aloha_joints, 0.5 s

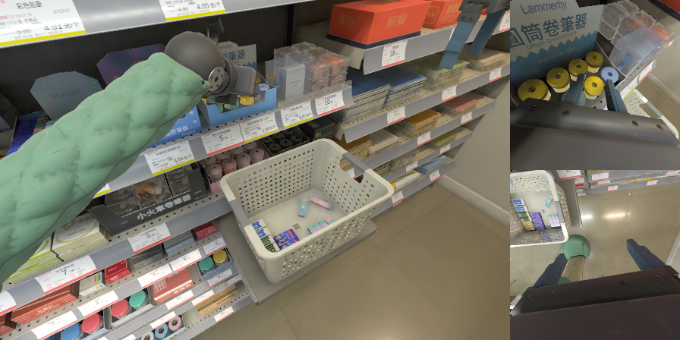R joints -4 119 26 110 -56 98 -150, 574 -492 1377, 0 0 -100, 0 -100 0, 110. L joints 97 24 -78 95 78 -48 22, 860 -177 1307, 47 -71 -53, -83 -55 0, 38. Torso joints 680. Camera 417 97 1533, 61 -39 -69, -58 -81 -5
[1.691, 0.414, -1.363, 1.663, 1.368, -0.840, 0.384, 0.34, -0.068, 2.069, 0.457, 1.922, -0.974, 1.708, -2.612, 1.00, 0.680]

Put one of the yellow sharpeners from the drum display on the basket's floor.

[1.701, 0.412, -1.369, 1.676, 1.301, -0.846, 0.478, 0.32, -0.068, 2.069, 0.457, 1.922, -0.974, 1.708, -2.612, 1.00, 0.680]
